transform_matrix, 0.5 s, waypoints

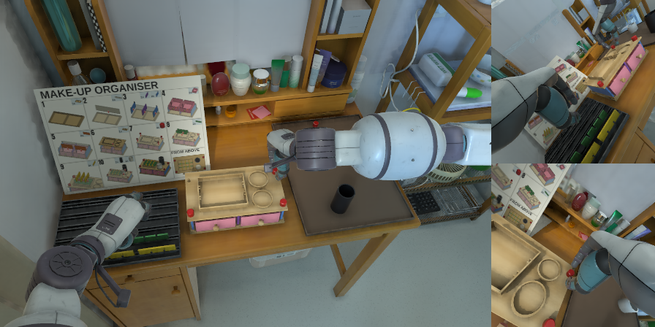R 699 121 854, 4 0 -100, 99 -15 4, 15, tips 21 33 153, 23 83 155, 9 54 93. L 647 506 891, 40 -13 -91, -66 65 -38, 20, tips 21 -38 153, 29 -78 155, 5 -78 154. Base. Camera 223 442 1605, 55 -26 -79, -39 -92 4
right matrix: 0.151 0.988 0.038 0.699 0.988 -0.151 -0.004 0.121 0.002 0.038 -0.999 0.854; gripper: 0.015; thumb: 0.021 0.033 0.153; index: 0.023 0.083 0.155; middle: 0.009 0.054 0.093
left matrix: -0.635 -0.663 0.396 0.647 -0.753 0.646 -0.127 0.506 -0.172 -0.379 -0.909 0.891; gripper: 0.020; thumb: 0.021 -0.038 0.153; index: 0.029 -0.078 0.155; middle: 0.005 -0.078 0.154
base: 0.000 0.000 0.000

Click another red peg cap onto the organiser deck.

right matrix: 0.150 0.988 0.039 0.699 0.989 -0.151 -0.001 0.121 0.005 0.038 -0.999 0.849; gripper: 0.010; thumb: 0.021 0.038 0.153; index: 0.023 0.080 0.155; middle: 0.008 0.054 0.093
left thumb: 0.021 -0.037 0.153; index: 0.029 -0.079 0.155
